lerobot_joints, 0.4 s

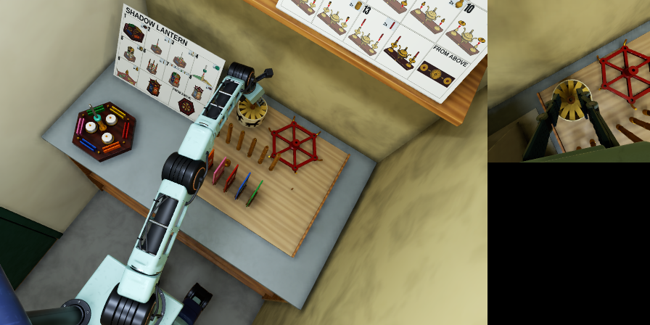R joints -13 69 -14 31 3 59 24, 828 85 145, 39 -11 -92, -26 -97 1, 40. Torso joints 376. Base. Camera 153 -121 1321, 34 8 -93, 52 -84 12
{"j1.pos": -13.3, "j2.pos": 69.3, "j3.pos": -14.0, "j4.pos": 31.2, "j5.pos": 3.2, "j6.pos": 58.5, "j7.pos": 24.4, "grip.pos": 29, "t1.pos": 375.8, "forward.pos": 0.0, "left.pos": 0.0, "turn_left.pos": 0.0}

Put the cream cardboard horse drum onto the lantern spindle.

{"j1.pos": -13.5, "j2.pos": 69.1, "j3.pos": -14.1, "j4.pos": 32.5, "j5.pos": 3.1, "j6.pos": 57.0, "j7.pos": 24.6, "grip.pos": 29, "t1.pos": 375.8, "forward.pos": -0.1, "left.pos": 0.1, "turn_left.pos": 0.0}
